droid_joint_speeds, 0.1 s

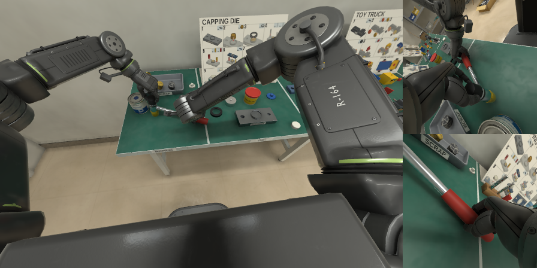R joints 107 10 -127 106 62 -71 127, 505 -29 13, 0 0 -100, 93 -36 0, 1, tips 13 34 103, 20 48 104, 5 47 104, -9 36 47, -18 35 43. L joints 96 33 -101 70 126 -74 -80, 571 139 101, 10 10 -99, 33 93 13, 16, tips 13 -20 105, 12 -60 105, 6 -37 52, -8 -35 47, -18 -35 43. Torso joints 582. Base. Camera 125 -8 489, 54 -7 -84, -13 -99 0

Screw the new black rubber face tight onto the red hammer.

[0.00, 0.00, 0.00, -0.01, 0.00, 0.00, 0.00, 1.00, 0.000, 0.000, 0.000, -0.009, -0.015, -0.009, 0.000, 0.000, 0.000, 0.000, 0.000, 0.000, 0.000, 0.000, 0.000, 0.00, 0.00, 0.00, -0.01, 0.00, 0.00, 0.00, 0.79, 0.000, 0.031, 0.005, -0.005, -0.020, 0.000, 0.000, 0.000, 0.011, 0.001, 0.012, 0.013, 0.000, 0.000, 0.000, 0.000, 0.000, 0.000, 0.00]
